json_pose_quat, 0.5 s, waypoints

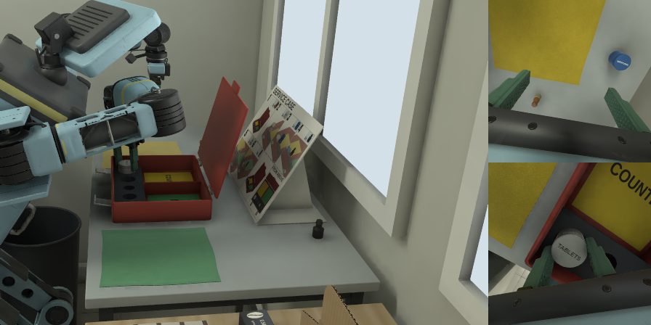R 319 146 888, 9 9 -99, 72 -69 0, 47. L 419 428 1009, 0 0 -100, 0 100 0, 110. Base. Camera 275 -1501 1533, 22 91 -36, 98 -20 7
{"right": {"position": [0.319, 0.146, 0.888], "rotation": [0.023, -0.918, -0.390, -0.058], "gripper": 0.047}, "left": {"position": [0.419, 0.428, 1.009], "rotation": [0.000, -0.001, 1.000, 0.000], "gripper": 0.110}, "base": [0.000, 0.000, 0.000]}

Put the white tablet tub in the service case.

{"right": {"position": [0.317, 0.145, 0.888], "rotation": [0.023, -0.918, -0.392, -0.058], "gripper": 0.062}, "left": {"position": [0.418, 0.428, 1.009]}, "base": [0.000, 0.000, -0.001]}
